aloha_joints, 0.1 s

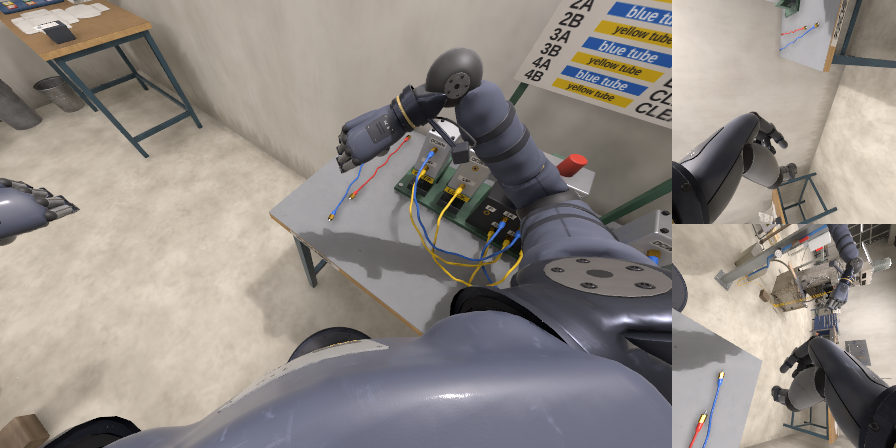R joints 42 51 -23 125 92 -82 -60, 446 -164 264, 48 13 -87, -27 96 0, 12, tips 15 28 124, 15 66 125, 7 44 75, -10 40 66, -21 39 60. L joints 126 103 -117 128 88 -46 -57, 466 377 283, 66 25 -71, -36 93 0, 15, tips 15 -26 124, 15 -67 125, 6 -43 74, -10 -40 66, -21 -39 60. Torso joints 758. Base. Camera 114 -21 605, 50 -16 -85, -30 -95 0
[2.205, 1.789, -2.039, 2.233, 1.541, -0.799, -0.998, 0.15, 0.015, -0.026, 0.124, 0.015, -0.067, 0.125, 0.006, -0.043, 0.074, -0.010, -0.040, 0.066, -0.021, -0.039, 0.060, 0.728, 0.890, -0.398, 2.178, 1.614, -1.428, -1.039, 0.12, 0.015, 0.028, 0.124, 0.015, 0.066, 0.125, 0.007, 0.044, 0.075, -0.010, 0.040, 0.066, -0.021, 0.039, 0.060, 0.758, 0.000, 0.000, 0.000]

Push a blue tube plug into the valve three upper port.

[2.206, 1.794, -2.036, 2.237, 1.541, -0.802, -0.998, 0.15, 0.015, -0.026, 0.124, 0.015, -0.067, 0.125, 0.006, -0.043, 0.074, -0.010, -0.040, 0.066, -0.021, -0.039, 0.059, 0.727, 0.892, -0.395, 2.183, 1.615, -1.427, -1.036, 0.12, 0.015, 0.028, 0.124, 0.015, 0.066, 0.125, 0.007, 0.044, 0.075, -0.010, 0.040, 0.066, -0.021, 0.039, 0.060, 0.758, 0.007, 0.000, 0.000]
